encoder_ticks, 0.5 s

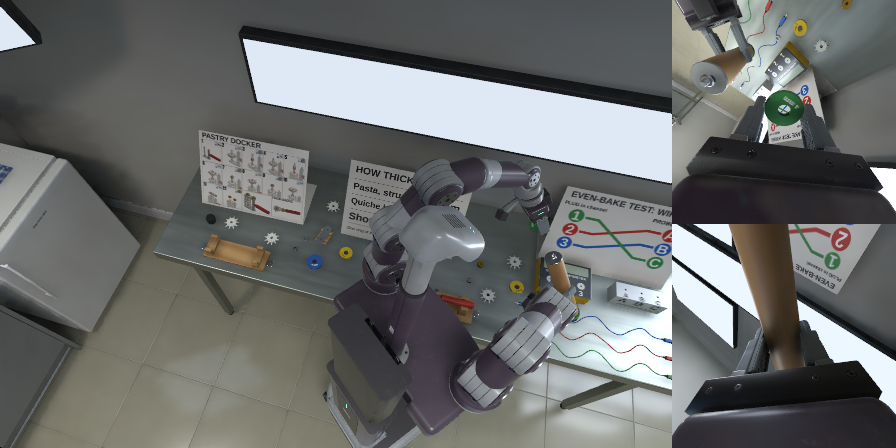R joints -7 19 83 85 -1 -109 -29, 478 -129 247, 96 15 22, -3 88 -47, 44. L joints -12 0 23 94 25 40 -23, 479 36 385, 33 -35 -88, 37 90 -22, 51. Torso joints 835. Base. Camera -329 -184 1474, 27 43 -86, 83 -56 -2
1963,2260,2995,3010,2032,805,1722,44,1908,2052,2313,3122,2330,2506,1784,51,835,0,0,2048

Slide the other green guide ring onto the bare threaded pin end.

1963,2260,2995,3010,2032,805,1721,33,1798,2025,2254,3087,2310,2614,1833,41,835,0,0,2048
